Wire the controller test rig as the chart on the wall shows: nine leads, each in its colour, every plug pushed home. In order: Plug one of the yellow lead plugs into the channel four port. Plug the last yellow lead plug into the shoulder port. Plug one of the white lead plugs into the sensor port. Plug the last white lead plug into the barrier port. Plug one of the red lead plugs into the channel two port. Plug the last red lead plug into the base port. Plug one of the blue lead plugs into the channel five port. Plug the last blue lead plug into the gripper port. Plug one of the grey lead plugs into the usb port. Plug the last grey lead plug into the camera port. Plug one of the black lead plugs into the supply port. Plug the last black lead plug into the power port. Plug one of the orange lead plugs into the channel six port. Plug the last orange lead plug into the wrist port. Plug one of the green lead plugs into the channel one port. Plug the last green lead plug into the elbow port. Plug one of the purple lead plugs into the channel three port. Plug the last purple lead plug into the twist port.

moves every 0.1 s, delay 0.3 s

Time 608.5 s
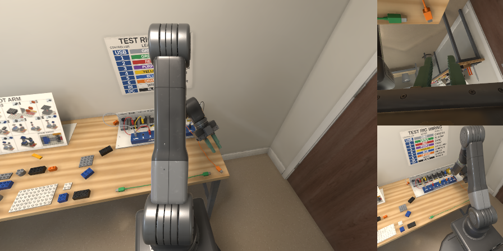C544 R537662362551564443580489560025e493545360 E488544

R501514499
hold
R499500499500500500500
R499499499
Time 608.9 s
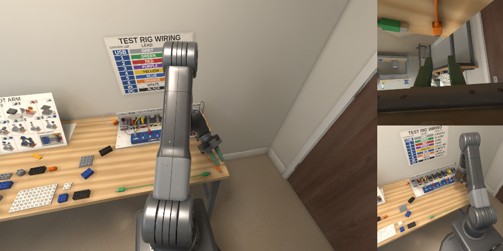C544 R540677358551562440576500565025e495555368 E488544

hold
hold
hold
R499511500500503500500
R498521500500505500500
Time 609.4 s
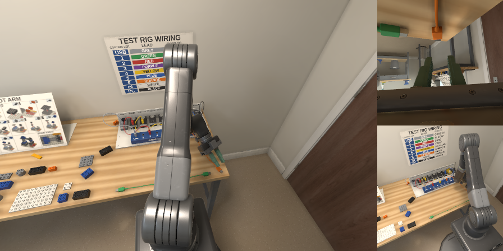C544 R540678358551562440576500565025e495556369 E488544

R498523501500504500500
R498518500
R499513499
R500509499
R500505499
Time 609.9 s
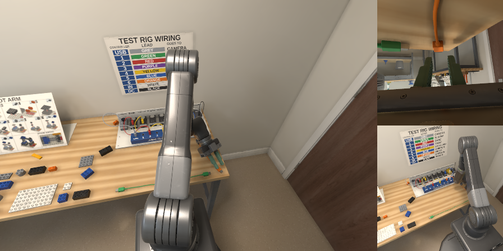C544 R540686359548562437579500561025e496564374 E488544

hold
hold
hold
hold
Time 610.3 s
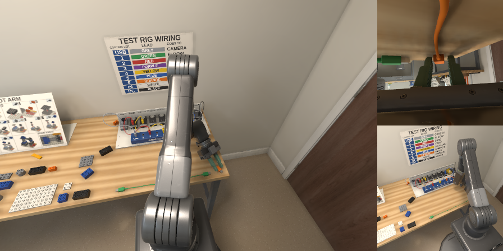C544 R540690359548562438579500561025e497566375 E488544

R500499499500501500475
hold
hold
hold
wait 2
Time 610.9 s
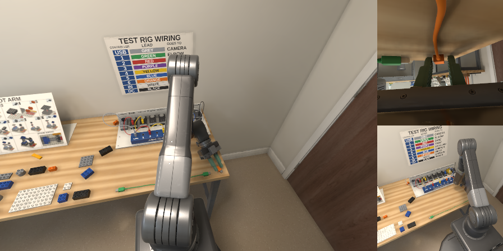C544 R540690359547562437580500560025e497566375 E488544

hold
hold
hold
hold
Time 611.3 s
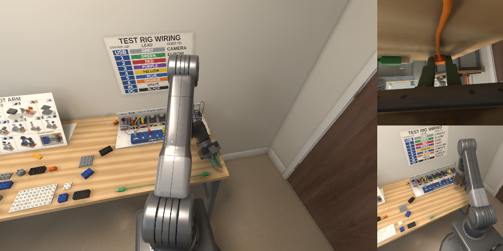C544 R540690359547562437580500560016e497566375 E488544

R499499498
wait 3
R499486499
R499470499
R498455499
R498447499
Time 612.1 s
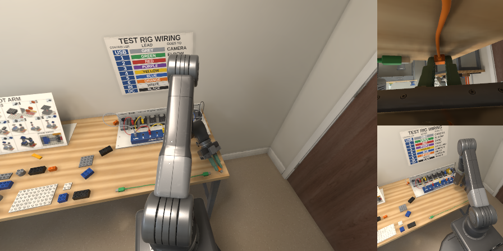C544 R540690359547562437580500560016e497566375 E488544

R497444501500499500500
R495445505500499502500
R487450515500498509500
R478457525501496515500
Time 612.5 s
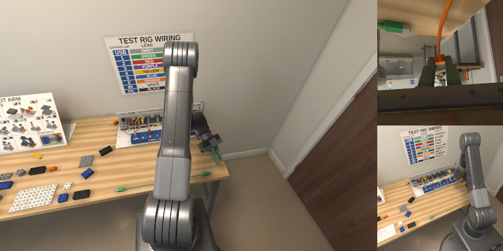C544 R539669359547562438580500561016e495547361 E488544

R467470535502494521500
R459483540503493526500
R457490543504491528500
R458492544505490528500
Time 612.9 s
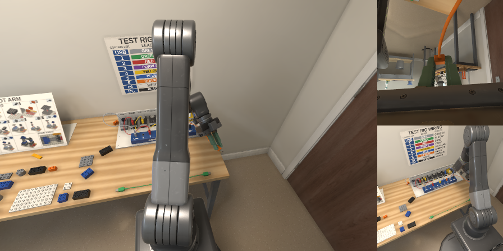C544 R532650367540570441576511565016e491535349 E488544

R457494544507490528500
R456496544508490528500
R456496545509489527500
R457496546510488527500
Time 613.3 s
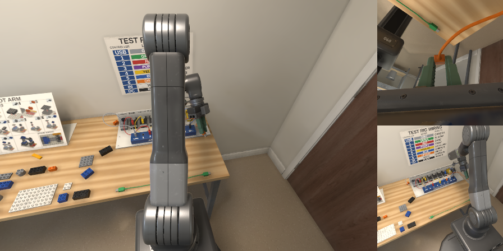C544 R514645386516585449556534575016e489534349 E488544

R456497546512489526500
R456496546513489526500
R456496546514489525500
R457495547515489524500
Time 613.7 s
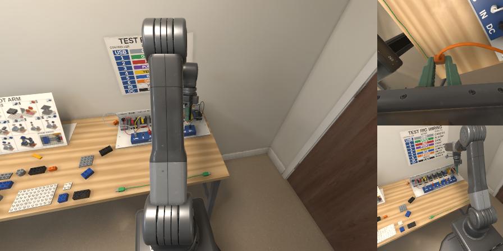C544 R498643403492591460531541586016e488537352 E488544

R456495546516489524500
R457498543516489523500
R462509539516491521500
R468522534514493518500
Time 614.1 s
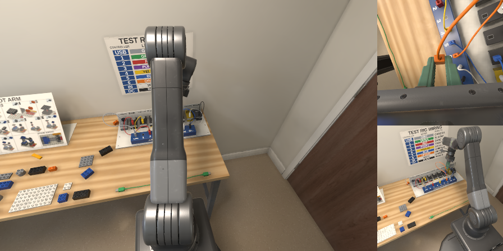C544 R477641425461589476499526597016e487545359 E488544

R480536521509496511500
R491547509504499505500
R498552502
R501550500
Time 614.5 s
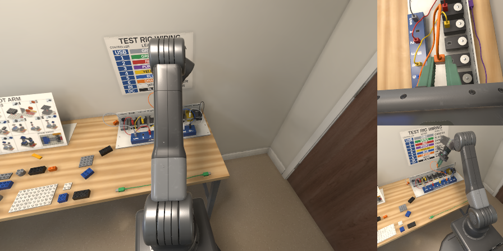C545 R462647441440579486481503598016e486555368 E488544

R501539499501500500500
R500526498
R499512498
hold
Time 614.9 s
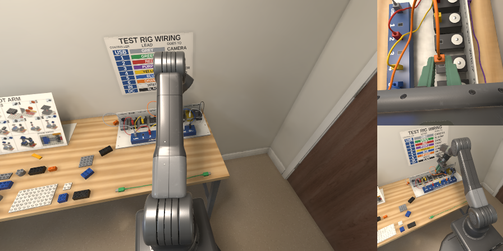C545 R461668442438577487481501598016e486566375 E488544

R500499499
hold
hold
hold
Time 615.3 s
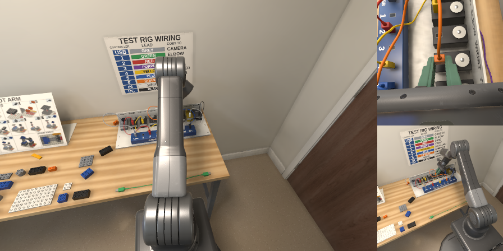C545 R460673442438578488481500598016e486568376 E488544

hold
R499500499
R497502499
R496504499
R497504499
R498503499
R499504498
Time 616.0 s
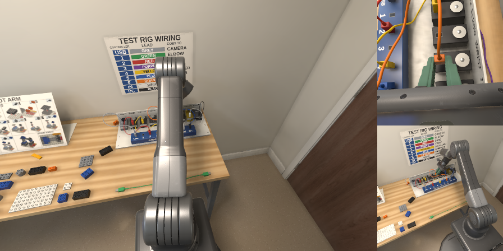C545 R460674442438578488481500598016e486569377 E488544

R499505498
R499506499
R499506500
R499506499
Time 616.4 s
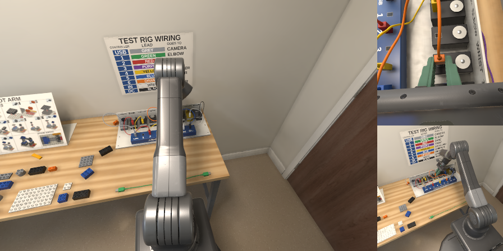C545 R459676442438578488481500598016e485570377 E488544

R499503499
hold
hold
hold
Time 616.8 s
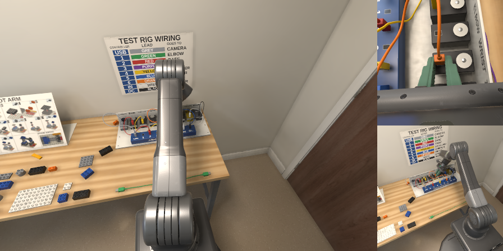C544 R459677442438577488481500598016e485571378 E488544

R499505499
R499509499500501499500
R498512499500501498500
R497513499
R497511499501500498500
hold
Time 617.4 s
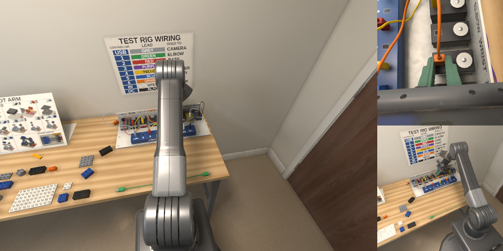C544 R459679442438578488481500598016e485572379 E488544

R497504499500500499500
R498500499499500500500
R498499500
hold
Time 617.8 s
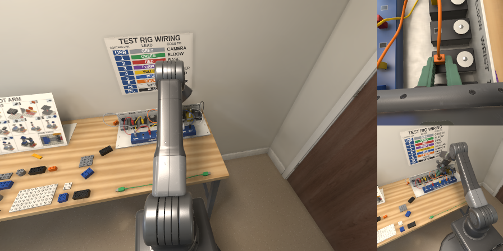C544 R459680443439578489481499598016e485572379 E488544

hold
hold
hold
R498499499501500500515
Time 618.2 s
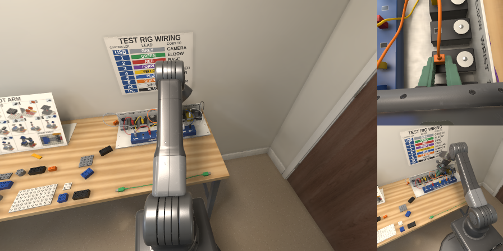C544 R459680442439578487481501598016e485572379 E488544

R498499499501500500509
hold
hold
hold
hold
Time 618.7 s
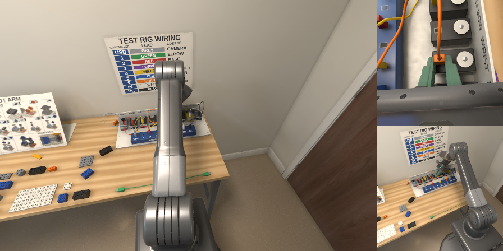C545 R459680442439578488481500598016e485572378 E488544

hold
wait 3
R506486500
R513471501500500499500
R521457502502500493500
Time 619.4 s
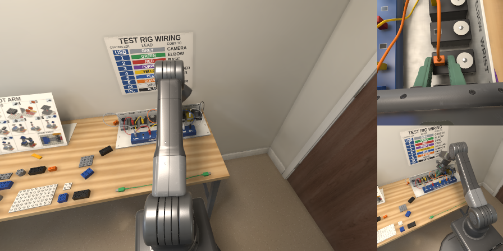C545 R459680442439578488481500598025e485572378 E488544

R525450503503500484500
R523443504505500475500
R521443502506500469500
R524452489506500466500
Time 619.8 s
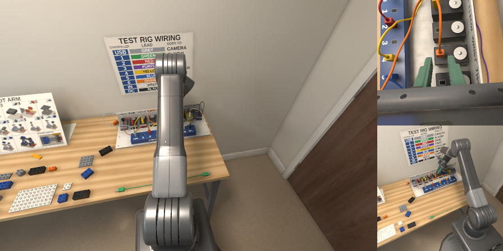C545 R467663443448585490481500598025e486561372 E488544

R528465473506500467500
R529484459505500473500
R528501450504500478500
R528509445503500481500
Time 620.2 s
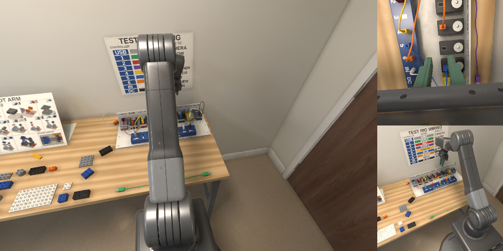C545 R476645441485599497481500598025e480547361 E488544

R528509443503500482500
R530509442503500482500
R530509441503500482500
R530510442503500483500
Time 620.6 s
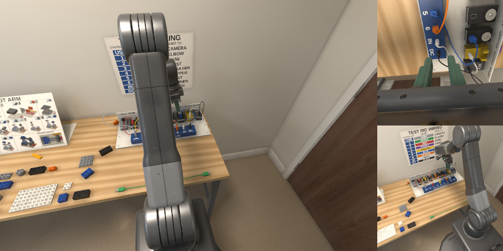C544 R490645417520598504482500598025e477531342 E488544

R530511443503500483500
R529513444503500483500
R528513444503500483500
R529511443503500483500
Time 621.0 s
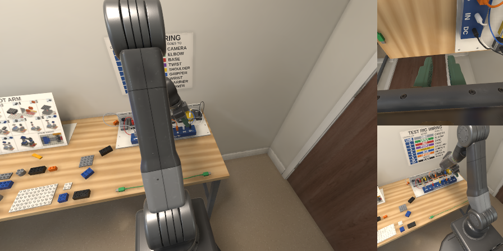C544 R503650393544590508482500598025e477525333 E488544

R529511443504500483500
R529516446504500483500
R527524452503500485500
R520538465502500489500
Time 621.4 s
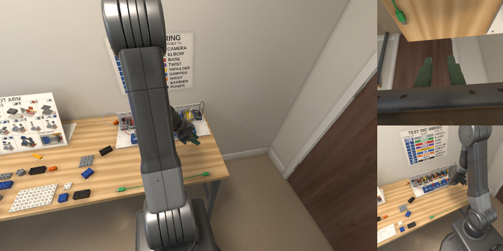C544 R514654372562577512481500598025e477524332 E488544

R512548478501500493500
R505544490
R501531496
R500515498
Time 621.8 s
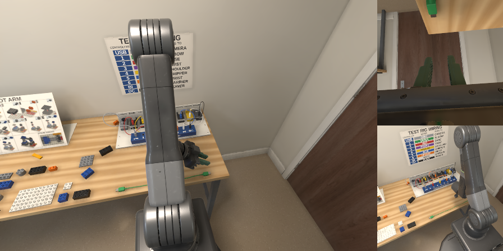C544 R524670353577562515481500598025e481545359 E488544

hold
hold
hold
hold
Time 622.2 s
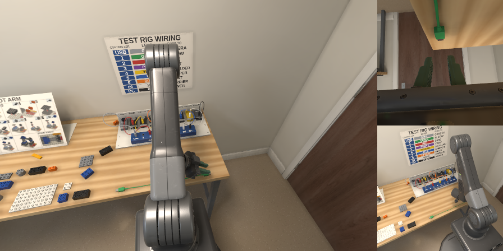C544 R524678352577562515481500598025e482556369 E488544

R499510500
R497520501
R498521502
R499517501501499500500
R499514499
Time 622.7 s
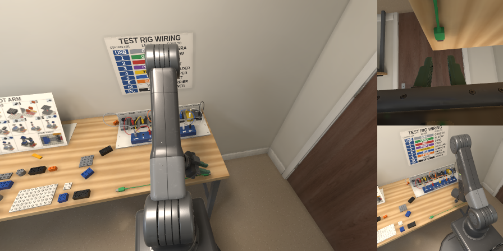C544 R524681352577562515481500598025e481561372 E488544

R499510499
R499505499
hold
hold
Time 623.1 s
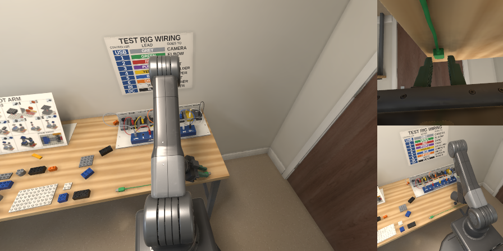C544 R523688353577562516481499598025e481568376 E488544

R500500499500500500475
hold
hold
hold
hold
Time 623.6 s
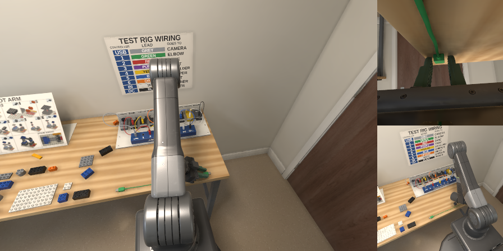C544 R523689353577562516480500598025e481570377 E488544

hold
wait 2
R499487502499500503500
R497474507498500507500
R491468518498500513500
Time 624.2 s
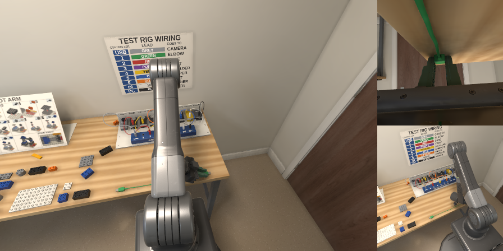C544 R523689353577562516480500598016e481570377 E488544

R485470529497501518500
R481476535496501520500
R480483536496500519500
R481487535497499518500
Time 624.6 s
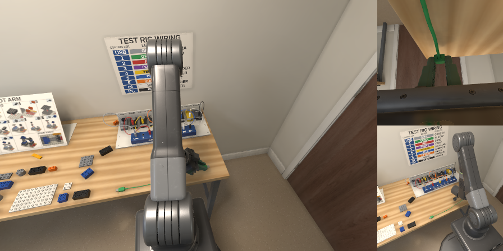C544 R520679358568572513481500598016e484552366 E488544

R482490533497499517500
R483491531497500517500
R483492531497500517500
R480492530496500517500
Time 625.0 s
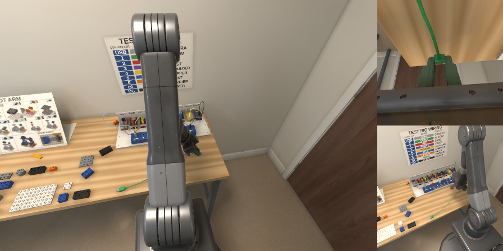C544 R511672376542590508481500598016e483532346 E488544

R473491530495500519500
R465489530495500523500
R455489526495500525500
R445491520495500524500
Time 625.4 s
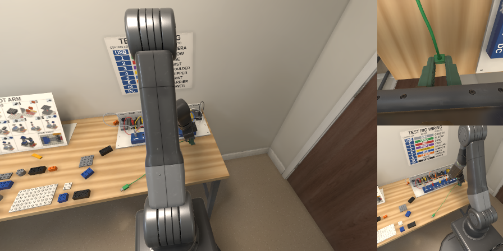C544 R503668389517598504481500598016e482531343 E488544

R439493512495499523500
R437494506496499522500
R438495503496500521500
R439496503495501521500
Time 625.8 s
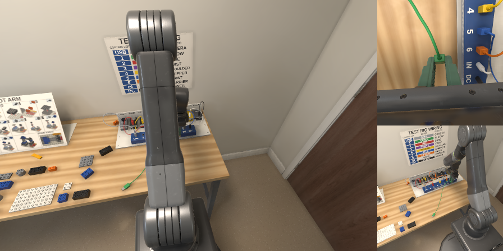C544 R484665399487599498481500598016e482532345 E488544

R439498505495500521500
R441500509496500520500
R450509513496500517500
R462519517497500513500
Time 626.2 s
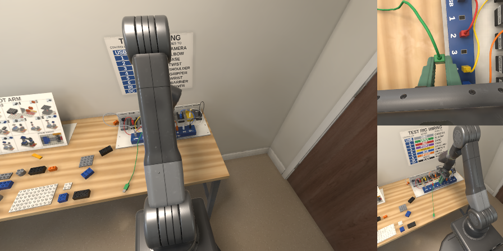C544 R457663401458590492481499598016e478535348 E488544

R477524516498501508500
R490521511
R498513504
R501505500
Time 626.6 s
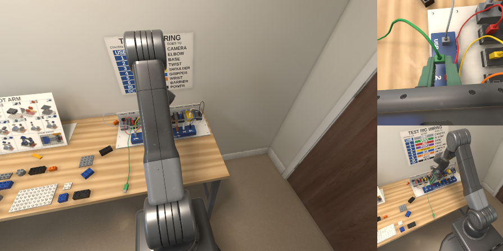C545 R437669409438578488481499598016e473547360 E488544

hold
hold
hold
R500500499
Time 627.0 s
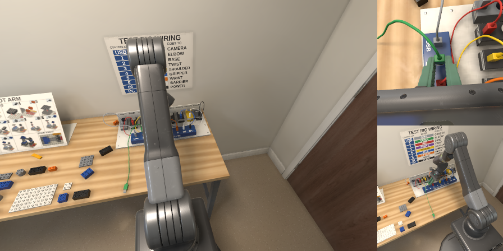C544 R436672411438578489481499598016e472550363 E488544

hold
hold
R501500499
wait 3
R498502498
R497505498
R497505498
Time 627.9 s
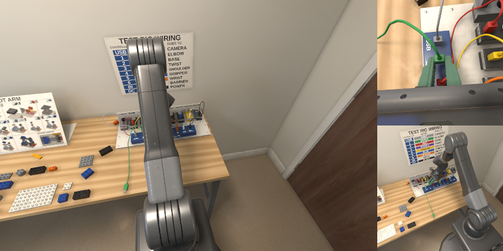C544 R436673411438578488481500598016e472550363 E488544

R498504499
R499504499
R500506499
R500507499
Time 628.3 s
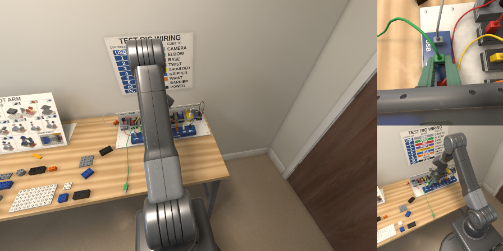C544 R435674410438578488481500598016e472551363 E488544

R501509499
R500509499
hold
R498506499500500499500
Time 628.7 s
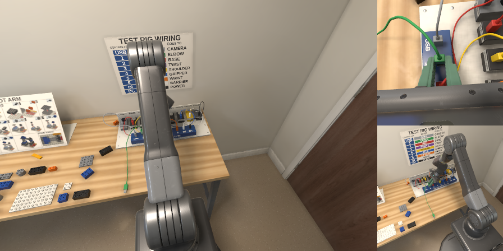C544 R435676411437577488481499598016e471553365 E488544

hold
hold
R498506499
R497509499
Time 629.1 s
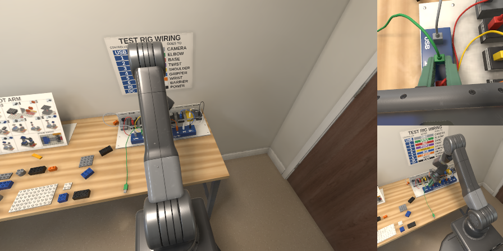C544 R435677411438578488481500598016e471554366 E488544

R496512499500500499500
R495513498501500498500
R495512498
R496509499
R497503499500500500500
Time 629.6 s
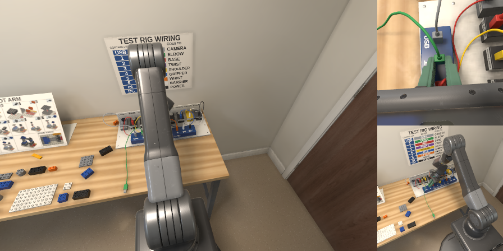C544 R435679411438578488480500598017e470555367 E488544

R498499499500500501500
R498498499
hold
hold
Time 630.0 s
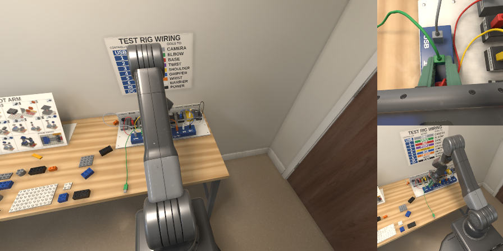C544 R435680411439579488480500598016e470555366 E488544

R498498499500501501515
R498498499500500501509
R498498499500500502500
hold
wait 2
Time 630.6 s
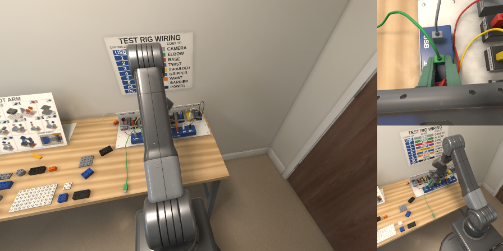C544 R435680410439579488480500598016e470555366 E488544

R501499499500500500500
hold
hold
R500500499
